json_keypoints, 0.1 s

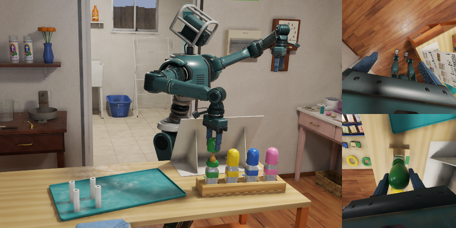R 416 -548 206, 0 0 -100, -83 56 0, 51. L 494 176 458, 0 0 -100, 0 -100 0, 110. Base. Camera 915 -1865 689, -46 86 -25, 88 48 3
{"right": {"points": [417.0, -548.2, 325.9, 446.0, -568.2, 205.8, 386.9, -528.6, 206.0]}, "left": {"points": [494.0, 176.3, 577.8, 494.2, 111.3, 457.8, 494.0, 241.3, 457.7]}, "base": [0.0, 0.0, 0.000]}

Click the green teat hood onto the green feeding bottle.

{"right": {"points": [416.4, -547.4, 295.9, 441.4, -564.2, 175.9, 391.2, -530.6, 175.9]}, "left": {"points": [493.8, 176.1, 577.5, 494.0, 111.0, 457.6, 493.8, 241.0, 457.5]}, "base": [-0.2, -0.1, 0.000]}
